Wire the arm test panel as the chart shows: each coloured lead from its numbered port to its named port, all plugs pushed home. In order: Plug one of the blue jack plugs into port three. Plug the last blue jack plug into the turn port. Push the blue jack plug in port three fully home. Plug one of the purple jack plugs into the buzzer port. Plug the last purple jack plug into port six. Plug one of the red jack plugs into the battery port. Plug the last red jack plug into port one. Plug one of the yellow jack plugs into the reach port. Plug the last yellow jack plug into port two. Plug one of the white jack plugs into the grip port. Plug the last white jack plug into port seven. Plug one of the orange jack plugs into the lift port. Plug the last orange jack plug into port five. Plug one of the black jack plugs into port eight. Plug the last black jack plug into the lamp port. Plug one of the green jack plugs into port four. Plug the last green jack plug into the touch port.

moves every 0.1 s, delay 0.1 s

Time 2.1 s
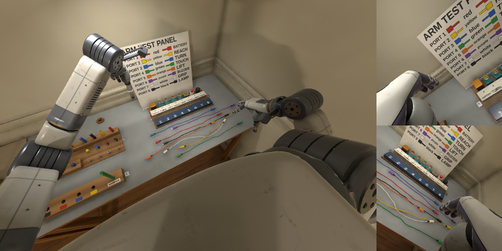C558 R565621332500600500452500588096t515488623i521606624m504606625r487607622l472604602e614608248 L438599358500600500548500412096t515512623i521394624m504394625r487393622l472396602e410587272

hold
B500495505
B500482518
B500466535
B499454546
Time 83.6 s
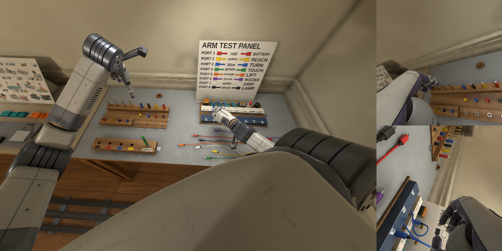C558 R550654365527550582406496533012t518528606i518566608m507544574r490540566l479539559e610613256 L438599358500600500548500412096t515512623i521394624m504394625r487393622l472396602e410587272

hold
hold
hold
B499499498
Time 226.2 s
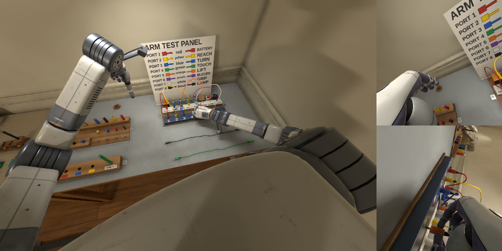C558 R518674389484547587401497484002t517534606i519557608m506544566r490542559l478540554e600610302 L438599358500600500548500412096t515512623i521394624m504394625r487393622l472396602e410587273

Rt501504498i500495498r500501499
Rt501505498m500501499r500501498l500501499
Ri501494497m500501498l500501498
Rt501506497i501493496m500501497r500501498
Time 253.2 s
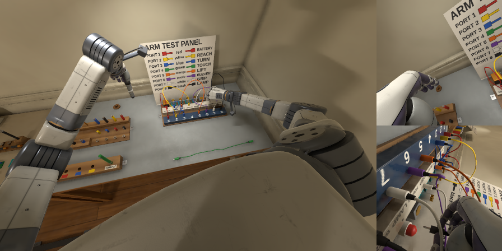C558 R539662415485550586401495485002t517534606i519557608m507544566r490542559l478541554e601595317 L438599358500600500548500412096t515512623i521394624m504394625r487393622l472396602e410587272

R500516501498503505500
R500518502498503504500
R499517502
R499514501500501501500
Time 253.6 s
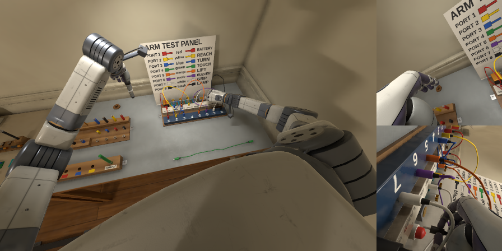C558 R539669416485551585401490489002t517534606i519557608m507544566r490542559l478541554e596600316 L438599358500600500548500412096t515512623i521394624m504394625r487393622l472396602e410587272

R500511500
R500508499
R500506500
R499505500
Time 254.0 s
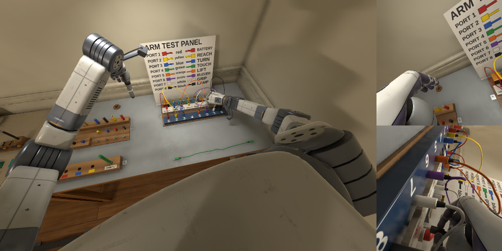C558 R539672416485551585401489489002t517534606i519557608m507544566r490542559l478541554e593603316 L438599358500600500548500412096t515512623i521394624m504394625r487393622l472396602e410587272

R500505499
R500504497
R501504496t501504498i500496498
R501503497t501505498i500495498m500500499r500500499l500500499
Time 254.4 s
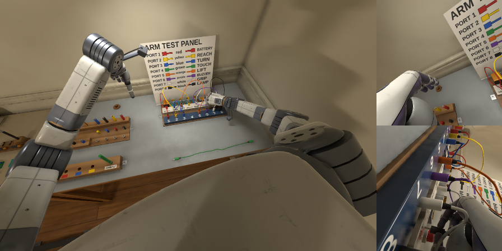C558 R539674415485551585401489489002t517534606i519557608m507544566r490542559l478541554e593603316 L438599358500600500548500412096t515512623i521394624m504394625r487393622l472396602e410587272

R501503498m500500498r499500498
Rt501506497i501494497r499501498l500501498
Rt501507497m500500498r500501498
Ri501493497
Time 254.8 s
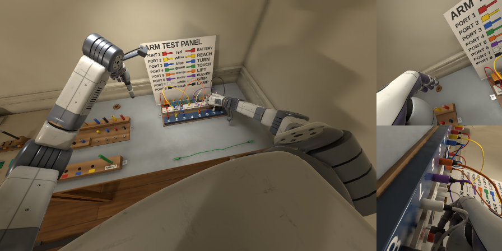C558 R539674415485551585401489489002t517534606i518557608m507544564r490543557l478542552e593604315 L438599358500600500548500412096t515512623i521394624m504394625r487393622l472396602e410587272

hold
hold
Rt502509496i502491495
R500503499t502516491i503485490m500500501r500500501l501499501
R500504499t504523486i505479485
